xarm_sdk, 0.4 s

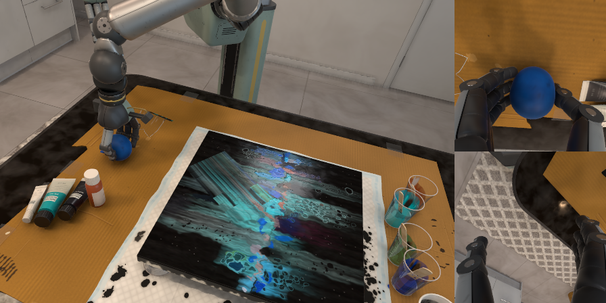R 478 68 197, 1 0 -100, 0 100 0, 126, tips 0 -75 145, 23 74 147, 0 74 147, -23 74 147. L 531 455 37, 0 0 -100, 71 70 0, 48, tips 0 37 145, 23 -27 146, 0 -29 147, -23 -28 146. Camera 650 1147 641, -42 -62 -66, -88 47 10
right.set_servo_cartesian([478.0, 68.2, 196.6, 179.8, 0.4, -179.8])
right.set_gripper_position(850)
right.move_thumb(0.0, -75.3, 145.1)
right.move_index(23.0, 73.6, 146.7)
right.move_middle(0.0, 73.6, 146.7)
right.move_ring(-23.0, 73.6, 146.7)
left.set_servo_cartesian([530.7, 455.4, 37.4, 179.9, -0.1, 134.7])
left.set_gripper_position(325)
left.move_thumb(0.0, 36.8, 144.7)
left.move_index(23.0, -26.9, 146.1)
left.move_middle(0.0, -29.1, 146.6)
left.move_ring(-23.0, -27.6, 146.1)

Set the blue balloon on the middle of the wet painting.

right.set_servo_cartesian([478.3, 68.3, 196.5, 179.8, 0.4, -179.8])
left.set_servo_cartesian([525.4, 462.3, 53.3, 179.9, -0.1, 134.7])
left.set_gripper_position(298)
left.move_thumb(0.0, 35.8, 144.7)
left.move_index(23.0, -26.0, 146.1)
left.move_middle(0.0, -26.5, 146.4)
left.move_ring(-23.0, -26.0, 146.0)
